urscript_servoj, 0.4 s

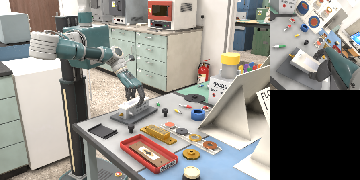R joints 109 55 -117 137 -130 75 -83, 446 -133 72, 0 0 -100, 99 -11 0, 47, tips 15 14 124, 23 76 126, 6 76 125, -10 42 56, -22 42 51. Torso joints 656. Base. Camera 1084 -1032 524, -54 77 -34, 82 57 -2
servoj([1.8985, 0.9537, -2.0496, 2.3832, -2.2659, 1.3073, -1.4568])
rq_move(130)
set_thumb([0.015, 0.014, 0.124])
set_index([0.023, 0.076, 0.126])
set_middle([0.006, 0.076, 0.125])
set_ring([-0.010, 0.042, 0.056])
set_little([-0.022, 0.042, 0.051])
set_torso([0.656])
set_base([0.000, 0.000, 0.0000])

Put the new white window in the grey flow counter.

servoj([1.8987, 0.9538, -2.0489, 2.3849, -2.2643, 1.3097, -1.4549])
rq_move(110)
set_thumb([0.015, 0.011, 0.125])
set_index([0.023, 0.081, 0.126])
set_middle([0.006, 0.081, 0.125])
set_base([0.000, 0.000, 0.0001])
